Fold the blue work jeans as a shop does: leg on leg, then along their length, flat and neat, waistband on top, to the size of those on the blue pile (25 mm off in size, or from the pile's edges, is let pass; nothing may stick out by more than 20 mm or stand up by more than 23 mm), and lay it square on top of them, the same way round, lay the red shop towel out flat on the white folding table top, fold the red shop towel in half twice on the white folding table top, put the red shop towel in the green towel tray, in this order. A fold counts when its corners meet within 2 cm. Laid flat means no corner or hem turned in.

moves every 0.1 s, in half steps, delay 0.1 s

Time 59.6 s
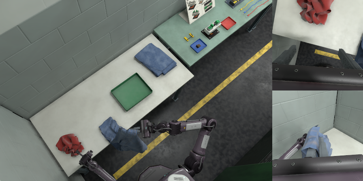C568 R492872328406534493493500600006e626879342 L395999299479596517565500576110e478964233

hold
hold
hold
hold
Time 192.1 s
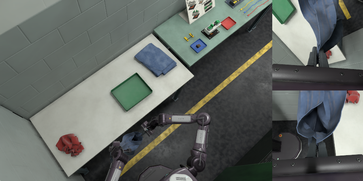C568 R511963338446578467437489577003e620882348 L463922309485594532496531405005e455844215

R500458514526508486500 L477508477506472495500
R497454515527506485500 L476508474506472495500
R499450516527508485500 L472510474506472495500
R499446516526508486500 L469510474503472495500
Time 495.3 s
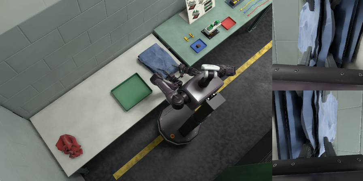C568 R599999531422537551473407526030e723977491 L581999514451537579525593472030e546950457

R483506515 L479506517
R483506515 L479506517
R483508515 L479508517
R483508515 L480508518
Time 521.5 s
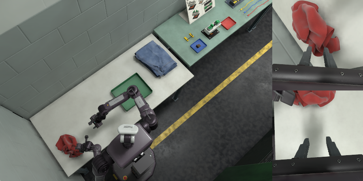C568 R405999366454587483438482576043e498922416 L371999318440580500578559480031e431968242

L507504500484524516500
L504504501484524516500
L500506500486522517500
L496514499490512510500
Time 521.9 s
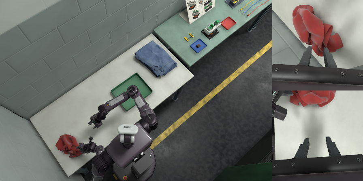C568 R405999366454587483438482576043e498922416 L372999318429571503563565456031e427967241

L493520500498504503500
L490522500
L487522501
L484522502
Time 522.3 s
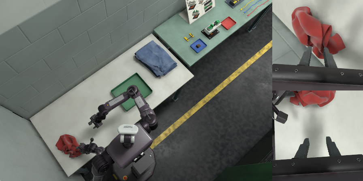C568 R405999366454587483438482576043e498922416 L370999318427568504559565452031e426967241

L484520502
L492512502
hold
hold
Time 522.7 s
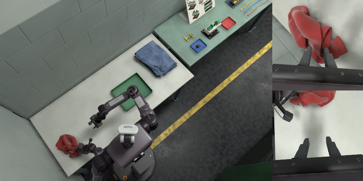C568 R404999366454587483438482576043e498922416 L367999318427568504559565452031e426967242

hold
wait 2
L497502501
L491506499
L490508500
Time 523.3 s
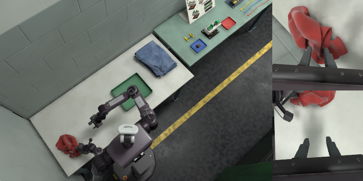C568 R405999366454587483438482576043e498922416 L366999318427568504559565453031e426967242

L492508502
L492506502
L493506500
L493506500
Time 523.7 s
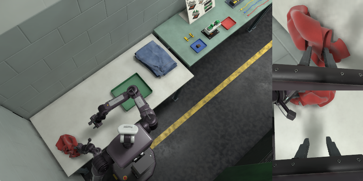C568 R404999366454587483438482576043e498922416 L364999318427568504559565453031e426967243

L493506500
L492506502
L492508502
hold
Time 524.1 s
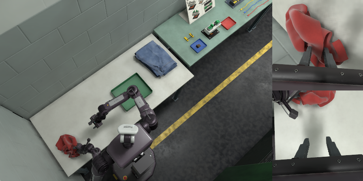C568 R405999366454587483438482576043e498922416 L361999318427568504559565453031e425968243

L500498500500500500500
hold
L503498499
hold
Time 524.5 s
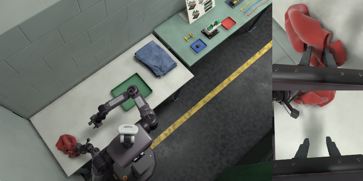C568 R405999366454587483438482576043e498922416 L361999319427569504559565452031e425968244

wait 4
L500496500500500500492
L500496500500500500490
L501498498500500500490
L504502498
L505504496
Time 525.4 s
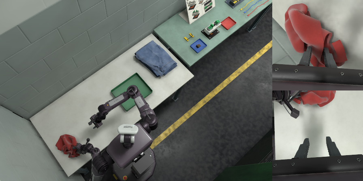C568 R405999366454587483438482576043e498922416 L360999318427569504559565452031e425968243

L508504496500500500490
L506502495500500500490
L505502496500500500490
L505504496500500500490
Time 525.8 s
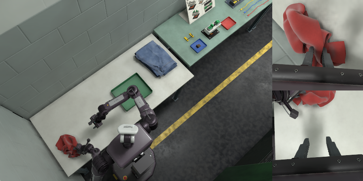C568 R405999366454587483438482576043e498922416 L361999318428569504559565452021e426968243

L507504497
L504502498499500502495
L503500499499500502495
L503498499500500500495
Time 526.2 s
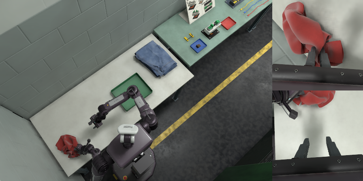C568 R405999366454587483438482576043e498922416 L362999317427569504559565452011e426968243

hold
hold
hold
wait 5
L508486503
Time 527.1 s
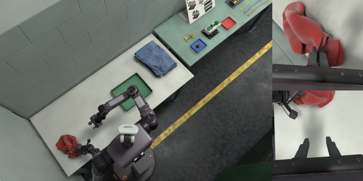C568 R405999366454587483438482576043e498922416 L362999317427569504559565452004e426968243

L514470507
L517464507
L515464506
L513464506
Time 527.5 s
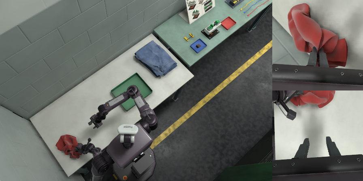C568 R404999366454587483438482576043e498922416 L364999318428569504559565452004e425967242

L513462506
L513462506
L511466505
L508478503
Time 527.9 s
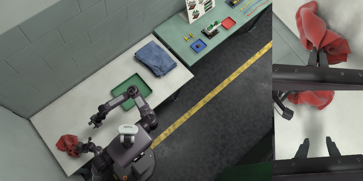C568 R405999366454587483438482576043e498922416 L367999320428569504559565452004e424967242

L504492501
hold
hold
hold
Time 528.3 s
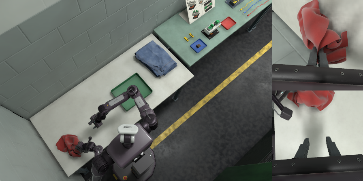C568 R405999366454587483438482576043e498922416 L367999320427569503559565452004e424967242

hold
hold
hold
R505498503509488504500 L504490505502502501500
R510496507519476508500 L504484512504504501500
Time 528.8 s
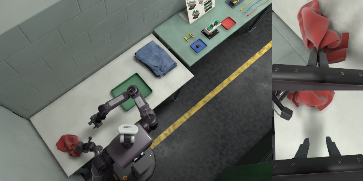C568 R405999366454587483437481575043e498922416 L367999320427569504559565452004e424967243

R512496508522474510500 L504480512504504501500
R512496508521474512500 L505480511504502501500
R510498510522474510500 L506480509507504500500
R510496510522474510500 L504480508
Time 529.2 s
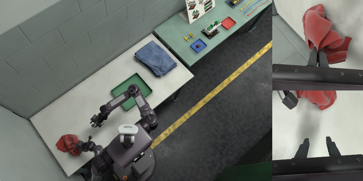C568 R407999368450586489424463554043e500918417 L368999323428568509558567454004e423966241

R510496507522474510500 L503480509504504501500
R512498508520474509500 L501480513506504502500
R510496510522472510500 L502480511506504502500
R510498510522474510500 L502480511504504501500
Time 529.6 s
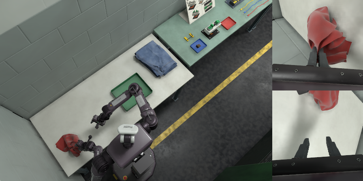C568 R408999370446584492419451533043e502916418 L368999325428568513556569455004e423965240

R512498508522474510500e507482504 L503480509504504501500
R512496508522474510500 L503480509504504501500
R510496507522474510500 L503480509504504501500
R509498508522474510500 L505480511507502500500
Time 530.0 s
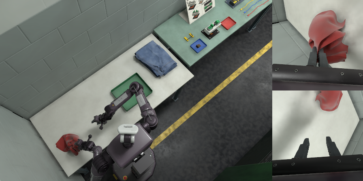C568 R410999372441581494419442507043e504912420 L368999328428567518555571455004e422963239

R510496510519474511500 L504478512507502500500
R513494506519472511500 L504476512504504501500
R511494505522474510500 L504478512504504501500
R511494505522474510500 L504480512504504501500
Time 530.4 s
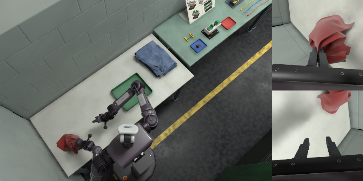C568 R412999374436576495426436477043e507909421 L368999331429566523554573457004e421962237

R508496506522474510500 L502480511506504502500
R507496507522474510500 L502480511506504502500
R510498507522474510500e523508506 L502480511504504501500
R510496507522474510500e532520507 L502478511504504501500
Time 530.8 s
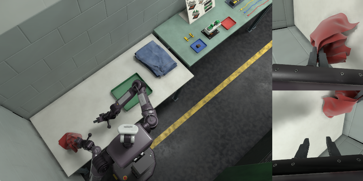C568 R413999375432573494437437455043e509907422 L368999333429565527552574458004e420961237

R513496506522474510500e532516507 L504480512504504501500
R510496507521472512500e533516505 L504480512506504502500
R510496507521472512500e531516504 L503480509506504502500
R510496507522474510500 L504482508504504501500
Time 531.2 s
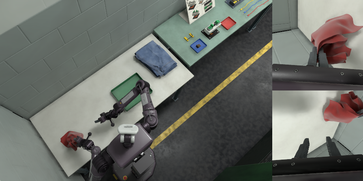C568 R415999377427568491454442433043e516911423 L368999336430564532551576460004e419961236

R511496505522474510500e522504503 L503480509506502499500
R511496505522474510500e530514501 L502478511506502499500
R513498506520474509500e532518500 L503480509504504501500
R511498505522474510500e529514500 L503482509506504502500
